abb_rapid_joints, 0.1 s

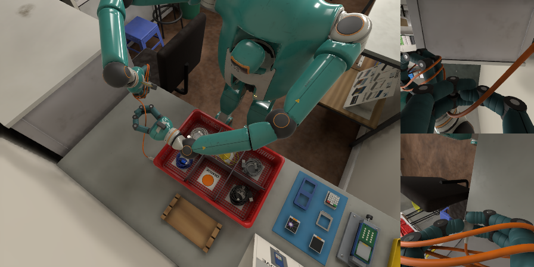R joints 91 64 -87 90 111 -110 30, 376 -309 986, -53 -23 -82, 80 19 -57, 5, tips 0 -13 129, 12 7 129, -12 13 131. L joints 76 11 -78 49 18 44 -36, 510 -241 1010, 0 -99 14, 100 0 1, 0, tips 0 -1 125, 12 3 128, -12 3 128. Torso joints 488. Base. Camera 707 174 1620, -37 -26 -89, -56 83 -1
T_ROB_R: MoveAbsJ [90.6,63.6,-86.6,90.4,111.3,-110.2,30.4], vmax, fine, tool0;
T_ROB_R: g_MoveTo 5.5;
T_ROB_R: Set_thumb [0.0,-12.7,129.1];
T_ROB_R: Set_index [11.5,6.5,128.5];
T_ROB_R: Set_middle [-11.5,13.2,130.9];
T_ROB_L: MoveAbsJ [75.7,11.3,-78.2,49.1,18.1,43.7,-35.9], vmax, fine, tool0;
T_ROB_L: g_MoveTo 0.0;
T_ROB_L: Set_thumb [0.0,-0.6,125.2];
T_ROB_L: Set_index [11.5,3.1,128.2];
T_ROB_L: Set_middle [-11.5,3.0,128.3];
Set_torso [487.9];
Set_base [0.0,0.0,0.0];

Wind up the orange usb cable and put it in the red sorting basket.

T_ROB_R: MoveAbsJ [94.4,62.3,-89.7,89.1,96.0,-110.2,29.2], vmax, fine, tool0;
T_ROB_R: g_MoveTo 0.0;
T_ROB_R: Set_thumb [0.0,-8.5,126.9];
T_ROB_R: Set_index [11.5,6.4,128.6];
T_ROB_R: Set_middle [-11.5,6.9,128.5];
T_ROB_L: Set_thumb [0.0,-12.7,115.9];
T_ROB_L: Set_index [11.5,14.8,119.9];
T_ROB_L: Set_middle [-11.5,14.8,119.9];
Set_base [-0.1,-0.1,0.0];
